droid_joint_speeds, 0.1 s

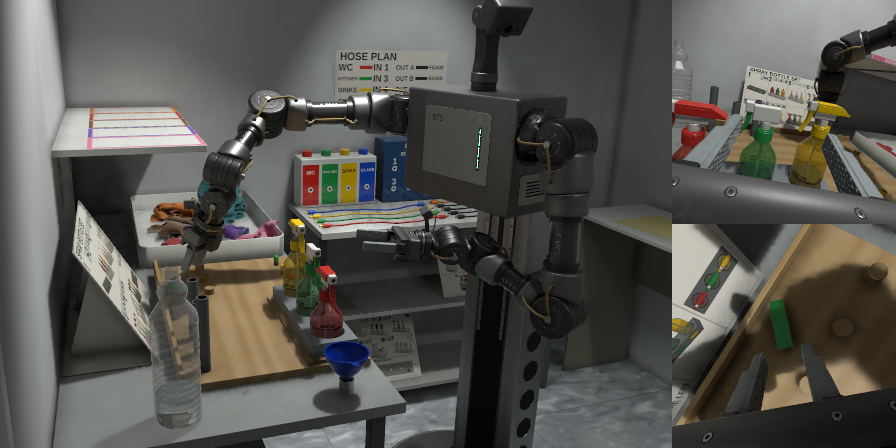R joints 94 26 -126 71 -67 -11 20, 646 -407 100, 21 -40 -89, -89 -46 0, 37. L joints 1 11 -78 130 53 -16 -21, 371 -37 222, 88 -47 9, -47 -88 0, 86. Torso joints 805. Base. Camera 1287 1106 695, -56 -77 -29, -81 58 2

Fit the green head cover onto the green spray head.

[-0.13, 0.14, 0.24, -0.03, 0.01, -0.25, -0.23, 0.71, 0.00, -0.07, 0.01, 0.09, 0.02, -0.09, -0.14, 0.22, -0.036, 0.000, 0.000, 0.00]
